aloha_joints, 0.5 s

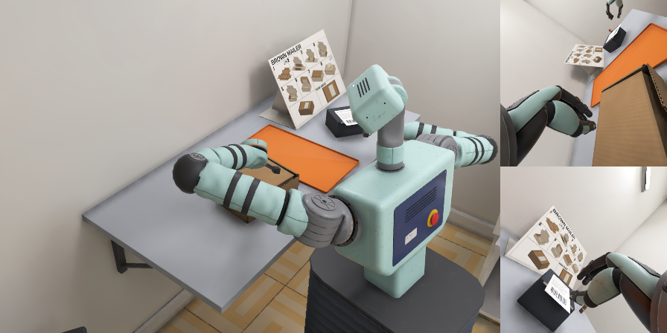R joints -11 68 12 127 12 -64 95, 476 -493 139, 61 -31 -73, 66 -32 68, 22, tips 12 22 105, 18 57 105, 3 57 105. L joints 107 60 -97 123 46 -44 79, 510 27 155, 35 -11 -93, -58 75 -31, 7, tips 13 -28 105, 18 -48 106, 3 -48 106. Torso joints 206. Base. Camera -446 940 1098, 59 -56 -59, -68 -73 0
[1.868, 1.051, -1.694, 2.139, 0.803, -0.765, 1.374, 0.09, 0.013, -0.028, 0.105, 0.018, -0.048, 0.106, 0.003, -0.048, 0.106, -0.199, 1.191, 0.216, 2.219, 0.203, -1.123, 1.653, 0.27, 0.012, 0.022, 0.105, 0.018, 0.057, 0.105, 0.003, 0.057, 0.105, 0.206, 0.000, 0.000, 0.000]

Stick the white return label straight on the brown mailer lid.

[1.863, 1.049, -1.694, 2.137, 0.798, -0.764, 1.375, 0.04, 0.013, -0.031, 0.105, 0.018, -0.047, 0.105, 0.003, -0.047, 0.105, -0.185, 0.949, 0.110, 2.107, -0.403, -0.918, 1.784, 0.27, 0.012, 0.022, 0.105, 0.018, 0.056, 0.105, 0.003, 0.056, 0.105, 0.207, 0.000, 0.000, 0.000]
